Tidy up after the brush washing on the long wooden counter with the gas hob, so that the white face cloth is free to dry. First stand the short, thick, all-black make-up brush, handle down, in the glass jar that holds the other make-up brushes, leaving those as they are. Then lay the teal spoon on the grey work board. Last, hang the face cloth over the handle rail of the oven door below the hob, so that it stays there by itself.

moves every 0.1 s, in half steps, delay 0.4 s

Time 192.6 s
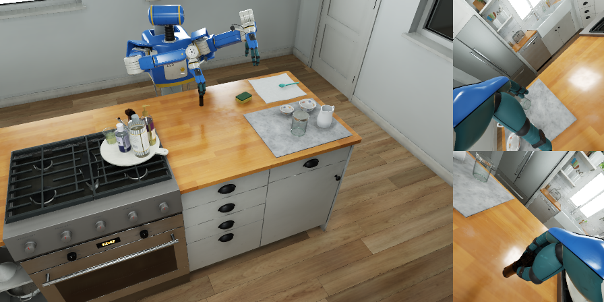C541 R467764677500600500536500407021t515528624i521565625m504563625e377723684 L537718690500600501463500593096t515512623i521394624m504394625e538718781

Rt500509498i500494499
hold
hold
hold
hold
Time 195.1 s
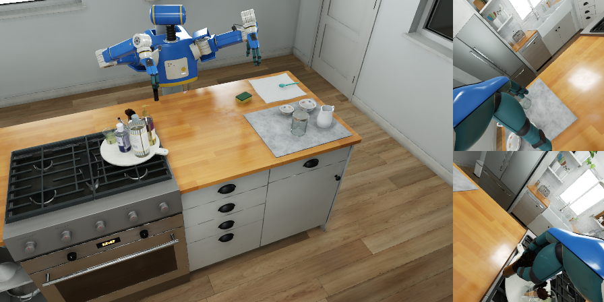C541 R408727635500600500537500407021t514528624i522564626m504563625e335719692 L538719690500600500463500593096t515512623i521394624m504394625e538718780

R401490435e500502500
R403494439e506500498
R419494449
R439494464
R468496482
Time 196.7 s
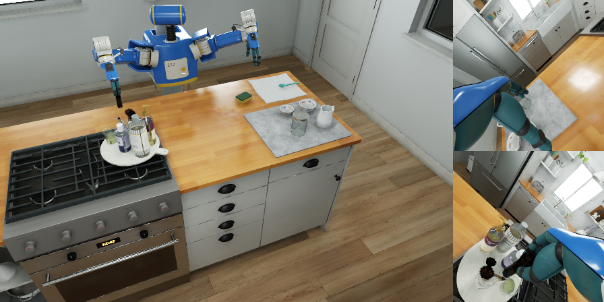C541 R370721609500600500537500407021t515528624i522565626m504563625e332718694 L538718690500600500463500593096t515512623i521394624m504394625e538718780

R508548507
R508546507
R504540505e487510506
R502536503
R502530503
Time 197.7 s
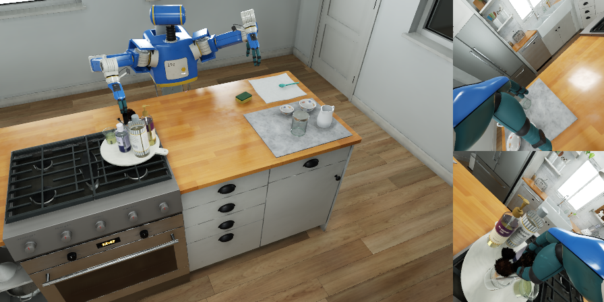C541 R372748609501600500538500407021t515528624i522565626m504563625e320729696 L538718690500600500463500593096t515512623i521394624m504394625e538718780

R500526503
R500526503
R500526503
R498528501
R500526503
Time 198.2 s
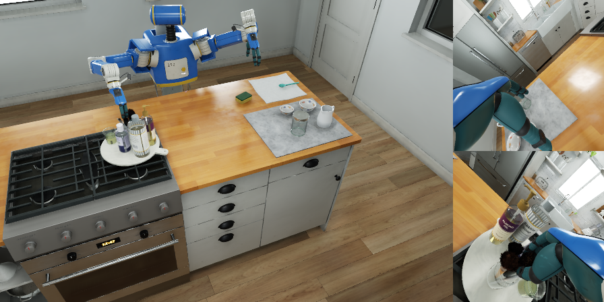C541 R372756609501600500538500407021t515528624i522564626m504563625e318732697 L538718690500600500463500593096t515512623i521394624m504394625e538718780

R500524503
R500514503
hold
R500498503
hold
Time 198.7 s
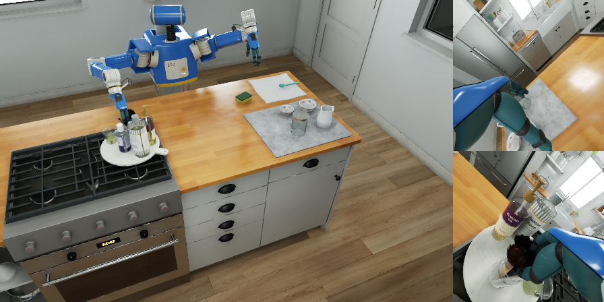C541 R372763608501600500538500407020t515528624i522564626m504563625e316735698 L538718690500600500463500593096t515512623i521394624m504394625e538718780

hold
hold
hold
R502496503
hold
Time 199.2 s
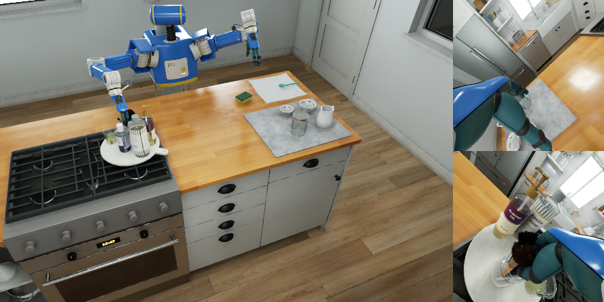C541 R372765609501600500538500407020t516529624i522564625m504563625e316735698 L538718690500600500463500593096t515512623i521394624m504394625e538718780

hold
hold
hold
hold
R500496503
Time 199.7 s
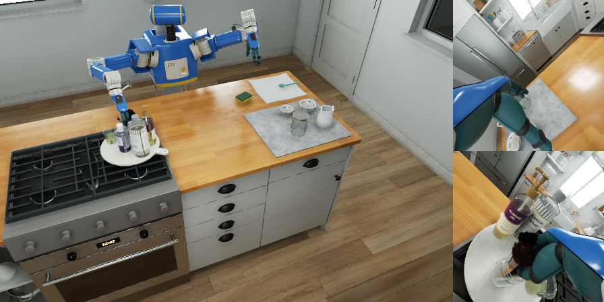C541 R372765609501600500538500407019t516529624i522564625m504563625e316735698 L538718690500600500463500593096t515512623i521394624m504394625e538718780

Rt500505499i499495499 Lt500494501i500506501m500507500
Rt500502500i500499500m500499500 Lt500489501i500512501m500512500
Rt500499500i500501500m500501500 Lt500488501i500514501m500512500
Rt500497500i500503500m500504500 Lt500487500i500512500m500512500
Rt500495500i500506500m500506500 Lt500488500i500511500m500512500
Rt500489499i500512499m500513500 Lt500488500i500511500m500512500
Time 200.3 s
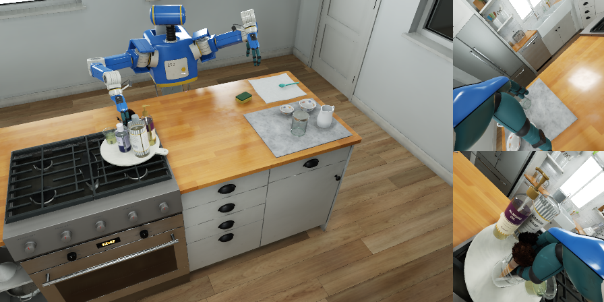C541 R372765609501600500538500407020t515528624i521564626m504563625e316735698 L538718690500600500463500593096t515509624i521398625m504397625e538718780

Rt500491500i500509500m500510501 Lt500487500i500511500m500512500
Rt500495500m500507500 Lt500495500i500502500m500501500
Lt501485498i500508499m500504499
Lt500497500i500503500m500504500
Lt500492499i500508499m500506499
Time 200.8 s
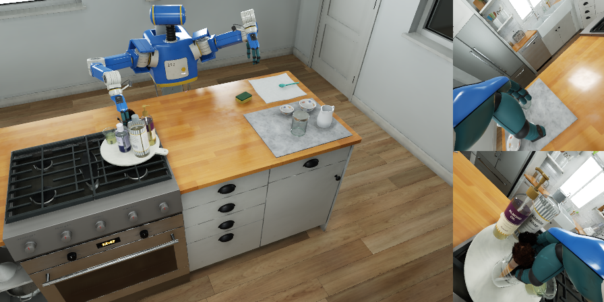C541 R372765609501600500538500407037t515520624i522573625m504572625e316735698 L538718690500600500463500593059t515490624i521417626m504416625e538718780

Lt501482496i500515497m500510498
Lt500503500i500499500m500501500
hold
hold
Lt499506501
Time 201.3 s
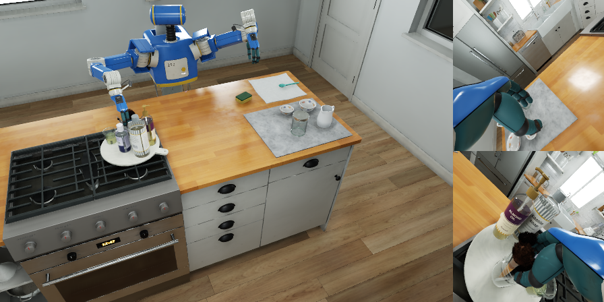C541 R372765609501600500538500407044t515518624i522577626m504576625e316735698 L538718690500600500463500593034t516476623i521429624m504425624e538718780

R500490503 L499502506
R500466503 L499522511
R500438503 L499546518
R501414504 L501566527
R502402506e529466488 L502576532497500500500
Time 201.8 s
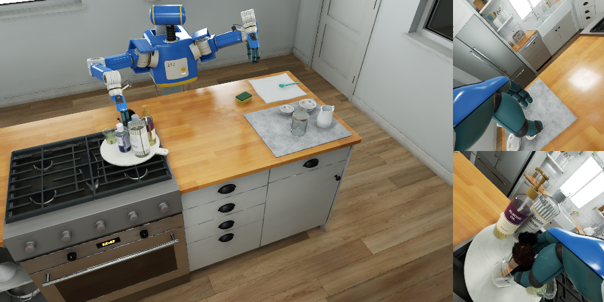C541 R372765609501600500538500407044t515518624i522577626m504576625e316735698 L538718690500600500463500593043t515482624i521424625m504424625e538718780

R503398508e531462488 L500580533
R505404519 L499582534
R514426550 L498582532
R524454583 L499582531
R534480605 L498582532497500500500
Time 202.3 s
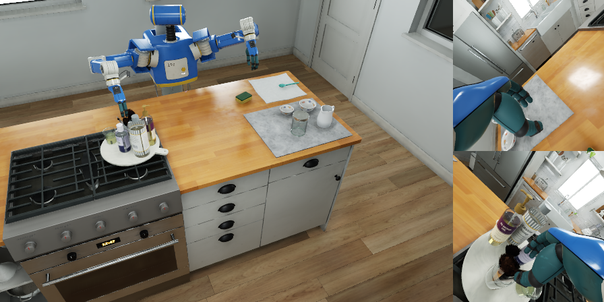C541 R372749609501600500538500407044t515518624i522577626m504577625e319731697 L538732695501600499463501593044t515483624i521424625m504424625e542723789

R541498610 L498582532
R557512605 L498580532
R571522594500500500500 L499576528
R585530579499500498500e504494499 L500566523
R592536568 L500550516500502500500
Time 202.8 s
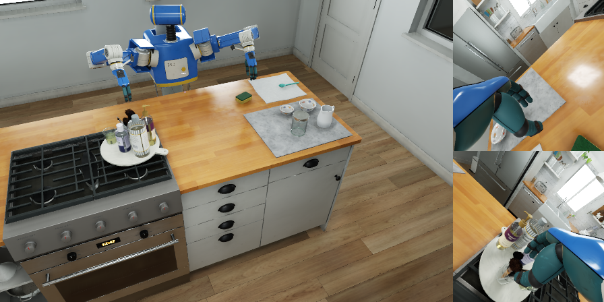C541 R377736624500600499538499407044t515518624i521577626m504577625e317725700 L538753702501600498463502593044t515483624i521424625m504424625e544728803

R597538561498500497500 L500526510
R597540559496500498500
R597540556496500498500
R599540555496500498500
R599540555
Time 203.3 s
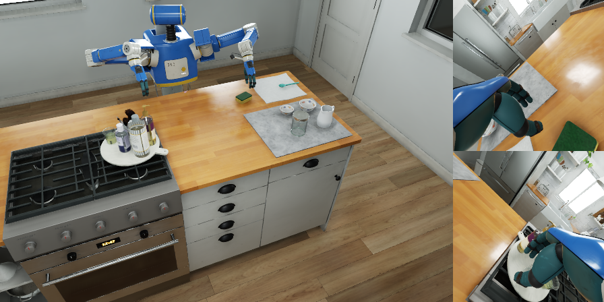C541 R396743645501600498537498407044t515518624i521577626m504577625e315724703 L537769707501600498463502593044t515483624i521424625m504424625e544730813

R599540555496500498500e573500458
R597538556e580500460
R597538556496500498500e587502462
R597540556e594506464
R597540556496500498500
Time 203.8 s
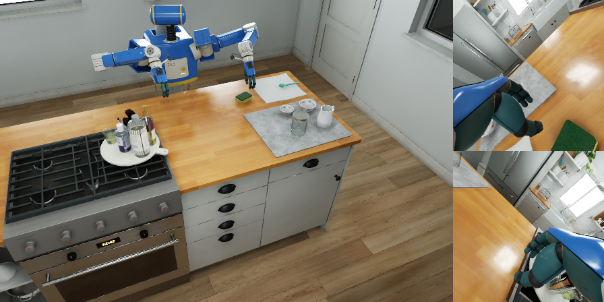C541 R420753657502600495537494407044t515518624i521577626m504577625e326726694 L538769708501600498463502593044t515483624i521424625m504424625e544730814

R596540554496502498500
R596540554495502497500
R596540554
R597540556496500498500e612508496
R594538555496500498500
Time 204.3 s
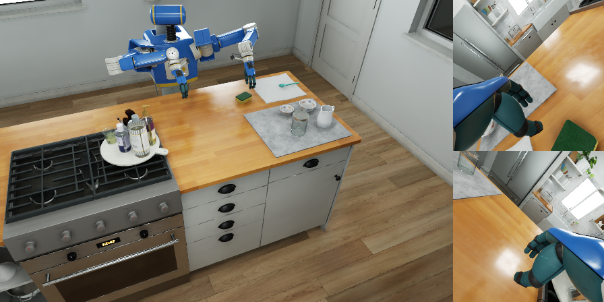C541 R444763670503600491536491407044t515518624i521577626m504577625e348726685 L538770708501600498463502593044t515483624i521424625m504424625e544730814

R586534552496500498500
R565526538
R543518525
R517508512499500498500
hold
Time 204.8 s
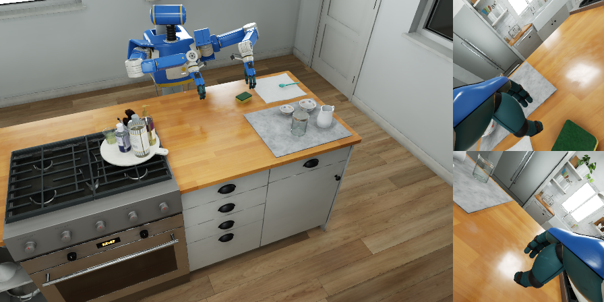C541 R468773683504599488535488407044t515518624i521577626m504577625e375728683 L538770708501600498463502593044t515483624i521424625m504424625e543730814

L494496502
hold
hold
hold
hold
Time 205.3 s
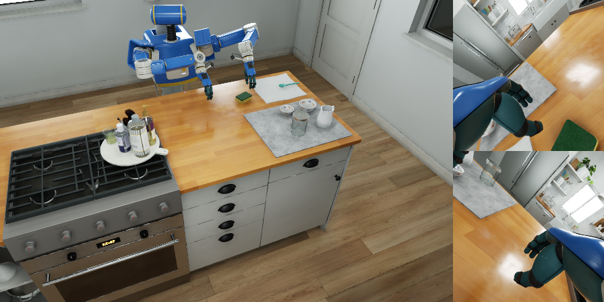C541 R476777688504599487535486407044t515518624i521577626m504577625e387731684 L538770708501600498464502593044t515483624i521424625m504424625e544730814

R497498500
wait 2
R496496501
B500502500
B499507500
B498514500
B497522500
B496530500
B495537499
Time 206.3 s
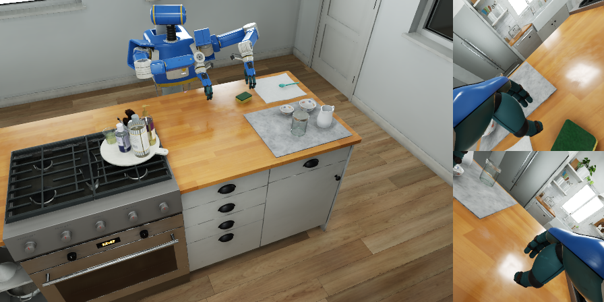C541 R476777687505599487535486407044t515518624i521577626m504577625e387731685 L538769708501600498464502593044t515483624i521424625m504424625e544729815

B495544499
B494550500
B493555500
B492561500
B492565500
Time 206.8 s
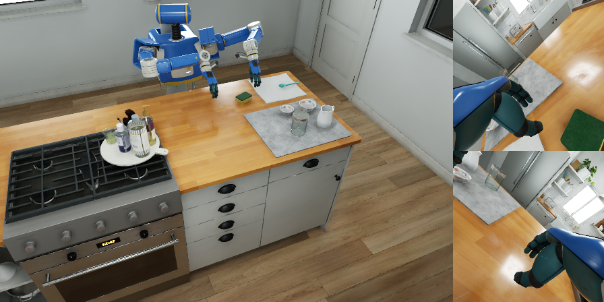C541 R485777693505599487535486407044t515518624i521577626m504577625e397731691 L547769713501600498464502593044t515483624i521424625m504424625e554729820

B492568500
B491572499
B491574499
B490576500
B490577500
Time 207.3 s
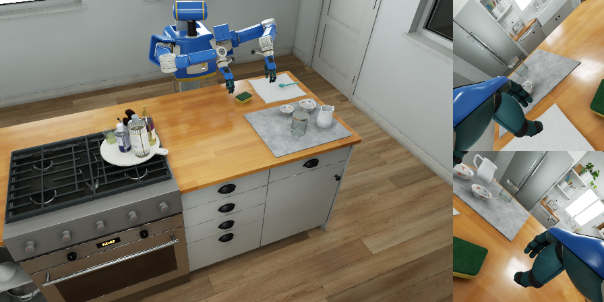C541 R511777707505599487535486407044t515518624i521577626m504577625e423731705 L573769728501600498464502593044t515483624i521424625m504424625e580729834

B490577499
B491576499
B491574500
B491571500
B491568500
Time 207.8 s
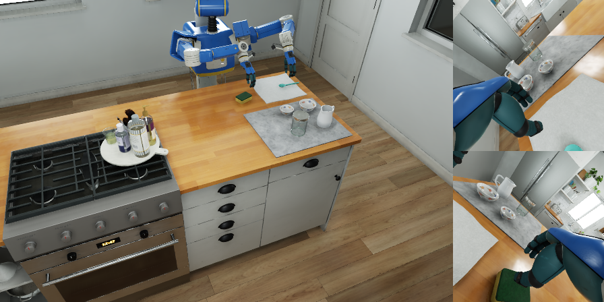C541 R548777728505599487535486407044t515518624i521577626m504577625e462731727 L610769748501600498464502593044t515483624i521424625m504424625e620729856

B492563500
B492560500
B493554500
B494550499
B495542499
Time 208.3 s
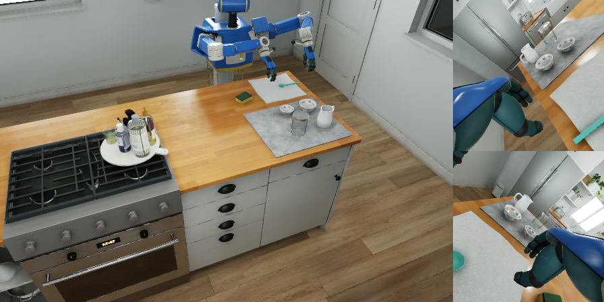C541 R578777744504599487535486407044t515518624i521577626m504577625e488731741 L640770764501600498464502593044t515483624i521424625m504424625e646730870

B496536500
B496529500
B497522500
B498513500
B500506500
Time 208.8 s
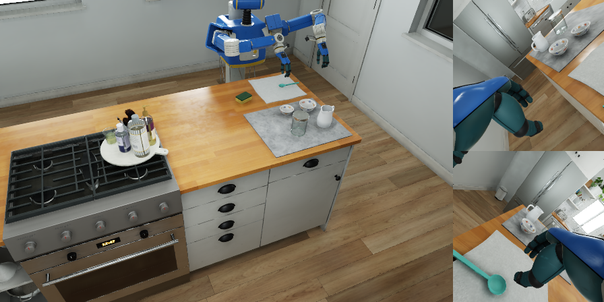C541 R603777758504599487535486407044t515518624i521577626m504577625e514731756 L666770778501600498464502593044t515483624i521424625m504424625e673730884

hold
R493498498
hold
hold
hold
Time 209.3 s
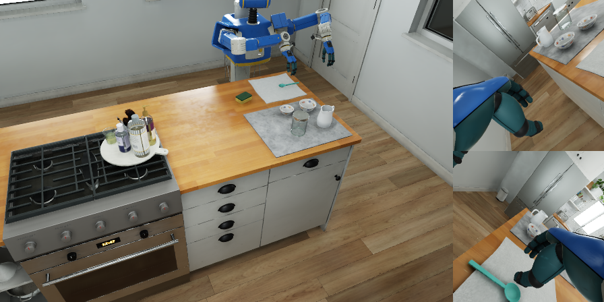C541 R610777762504599487535486407044t515518624i521577626m504577625e520731759 L673770782501600498464502593044t515483624i521424625m504424625e679730887

R497524510507498502500t500511500i500489500m500490500 L500498503
R492552516515494506500t500504499i500497499m500499500
R489574519518494506500t500508499i499494499m500498500
R491572515514494504500t500504500i500495500m500495500
R495566509t500502500i500496500m500495500
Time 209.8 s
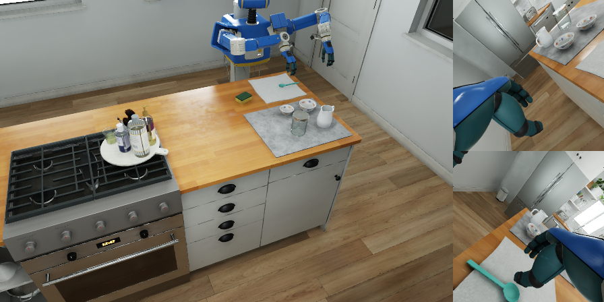C541 R610777761505599487535486407044t515518624i521577626m504577625e521731759 L672769782501600498464502593044t515483624i521424625m504424625e679730888

R497554505504498502500t500502500i500496500m500495500
R497534502t500499500m501500500e502514499
R498510501500500500500t500504499i500497499m500499499 L498496501
Rt500499500i500499500m500499500
R497496502t500503500i500498500m500498500
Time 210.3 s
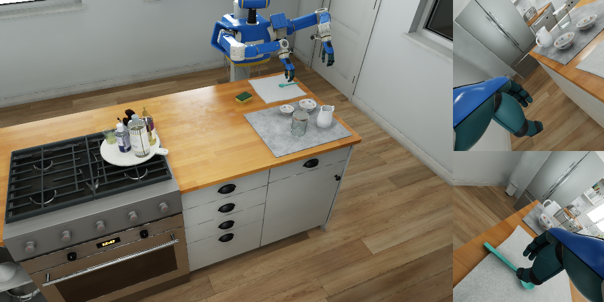C541 R608792765501600498539497408026t515526624i521567625m504569625e520740757 L672770781501600498464502593044t515483624i521424625m504424625e679730888

Rt500506499i500496499m500497500
R496500501t500501501i500501501m500498501
R497504500t500501500i500499500m500499500
R498506501t500497501i500503501
R498508501
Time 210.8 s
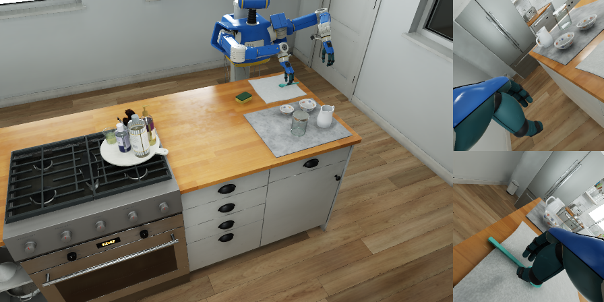C541 R608797765500600498539498408023t515527624i521565625m504567625e521741757 L672769781501600498464502593044t515483624i521424625m504424625e679730888

R497508502502500499500
R497508502
R496506501
R498504501
R498504501
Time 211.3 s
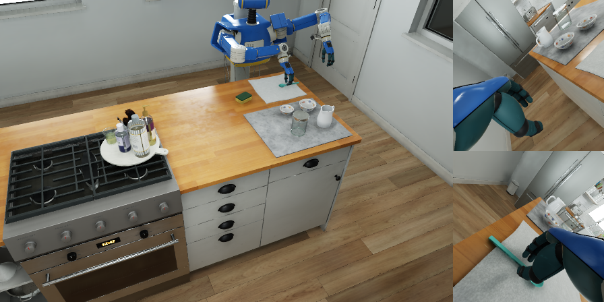C541 R608798765500600498539498408021t515529624i521565625m504565625e521742757 L672769781501600498464502593044t515483624i521424625m504424625e679730887

R498504501
R496504501
R496504501
R498504501
R498496501
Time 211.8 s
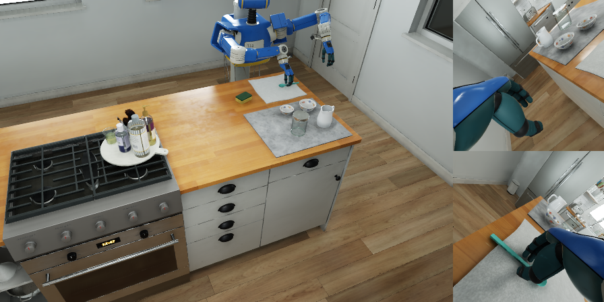C541 R608800765501600499539499408021t515529624i521565625m504565625e520744757 L672769781501600498464502593044t515483624i521424625m504424625e679730887

Rt499500500
hold
hold
hold
R496498501
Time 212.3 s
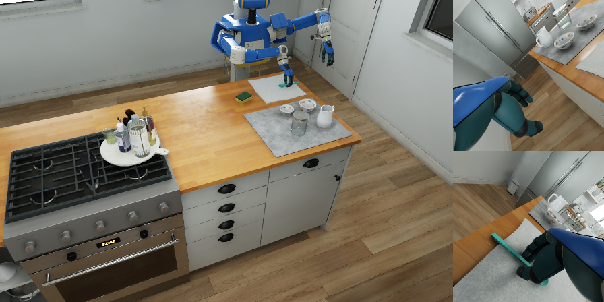C541 R608801765501600499539499408021t515529624i521565625m504565625e520744757 L672769782501600498464502593044t515483624i521424625m504424625e679730887

Rt500502500i500497500m500498500
Rt500505500i500495500m500496500
R498498501i500495500
Rt500505500i500494500m500496500
Rt500504500i500494500m500496500
Rt500504500i500494500m500496500
Rt500505500i500493499m500496500
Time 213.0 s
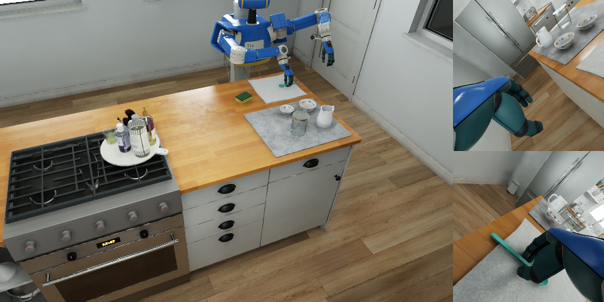C541 R608801765501600499539499408018t515530624i521563626m504564625e520744757 L672769781501600498464502593044t515483624i521424625m504424625e679730887

Rt500505500i500493499m500495500
Rt500501499i500498499m500495500
Rt500504499i500498499m500499500
Rt501509497i499494498m500498499
Rt501514496i499491497m500497498
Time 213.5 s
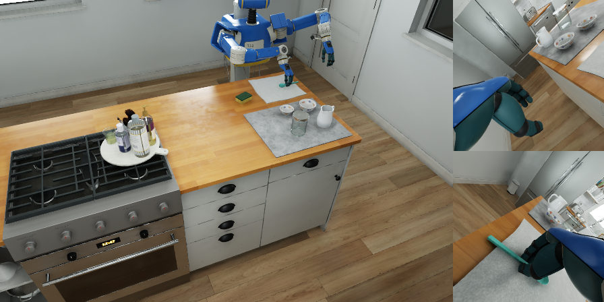C541 R608801765501600499539499408007t515535625i521556626m504558625e520744757 L672769781501600498464502593044t515483624i521424625m504424625e679730887

Rt501516495i499490497
hold
hold
R497484500
R497464500
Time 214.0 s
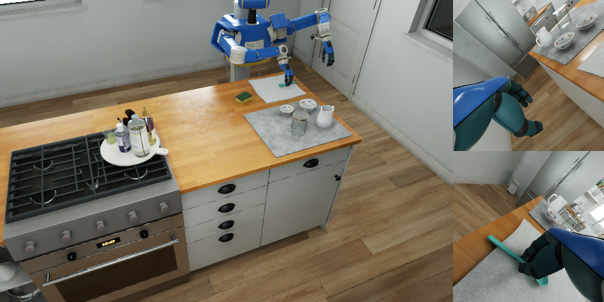C541 R608801765501600499539499408005t515535625i521554626m504556625e520744757 L672769781501600498464502593044t515483624i521424625m504424625e679730887

R497432500
R493408498
R482404474
R463422440e448464495
R447450410e428476493
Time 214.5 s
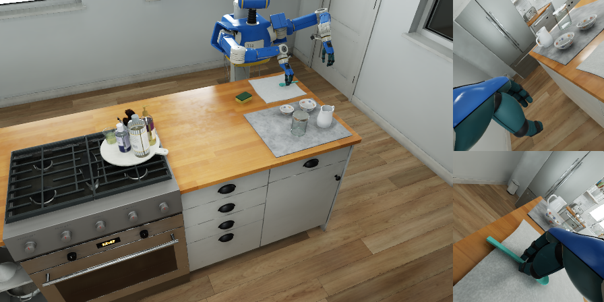C541 R608799765501600499539499408004t515536625i521554626m504556625e520743757 L672770781501600498464502593044t515483624i521424625m504424625e679730887

R440474395
R436490390
R438496391499502498500
R438496391
R440496392
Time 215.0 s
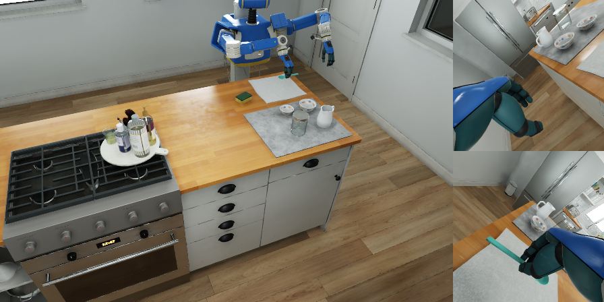C541 R602780753501600499539499408004t515536625i521554626m504556625e507734756 L672770782501600498464502593044t515483624i521424625m504424625e679730887

R439496390
R438496391e460504504
R439496393
R438496391
R438496391
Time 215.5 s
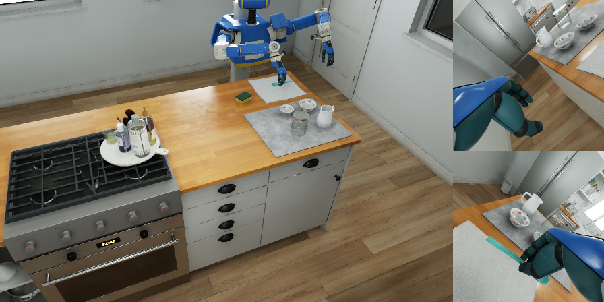C541 R589779728501600499538498408004t515536625i521554626m504556625e494737755 L672769781501600498464502593044t515483624i521424625m504424625e679730888

R438494389
R438496389497502500500
R438498391
R441506396
R443518402e529516492
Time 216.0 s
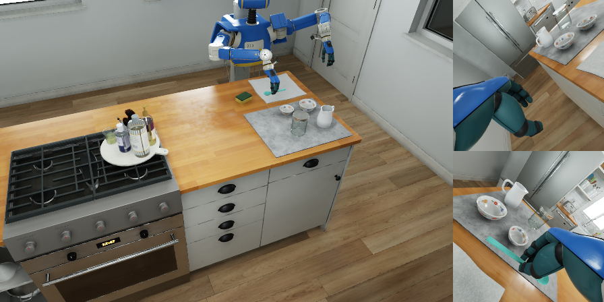C541 R573779699501600499538498408004t515536625i521554626m504556625e486739756 L672769781501600498464502593044t515483624i521424625m504424625e679730888

R456546425e526522495
R471570454
R488580481
R496566495
R500552503
